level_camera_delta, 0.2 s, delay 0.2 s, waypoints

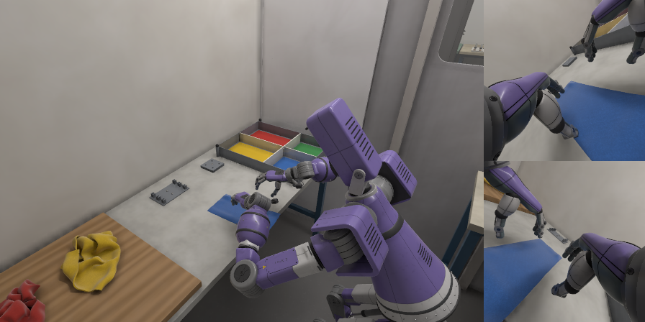R 91 868 1138, -40 91 11, -88 -42 24, 65, tips 15 7 125, 21 87 125, 4 87 125, -13 88 121. L -13 888 1028, -14 96 25, 47 29 -83, 81, tips 15 -1 124, 21 -100 126, 4 -94 125, -13 -94 121. Base. Camera 1760, -1 52 85, 100 2 0

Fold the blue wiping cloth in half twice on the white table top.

R498504473506500523499t500500500i500499500m500499500r501500500 L519494480526495517491t500497500i500508500m500503500r500504500 B500500500
